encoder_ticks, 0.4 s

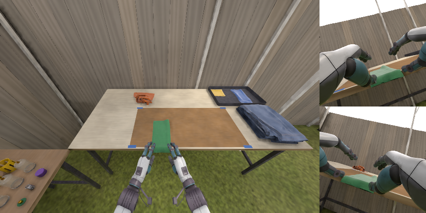R joints -25 11 -12 117 -17 8 33, 423 -70 830, 71 40 -58, 63 0 77, 66, tips 21 49 152, 31 133 151, 6 137 155. L joints -24 9 -15 117 -7 7 21, 423 46 832, 72 -39 -58, -63 0 -78, 69, tips 22 -51 152, 31 -138 150, 5 -143 153. Torso joints 563. Base. Head 0 42. Camera 119 0 1550, 74 0 -67, 0 -100 0
1768,2172,1908,3375,1859,2141,2424,66,21,49,152,31,133,151,6,137,155,1772,2154,1883,3374,1966,2130,2286,69,22,-51,152,31,-138,150,5,-143,153,563,0,0,2048,2047,2525

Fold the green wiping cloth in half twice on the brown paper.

1787,2133,1926,3279,1853,2266,2393,72,22,49,153,32,141,149,6,143,153,1792,2136,1889,3281,1961,2245,2270,69,22,-50,151,31,-141,149,6,-143,153,563,0,0,2048,2047,2524
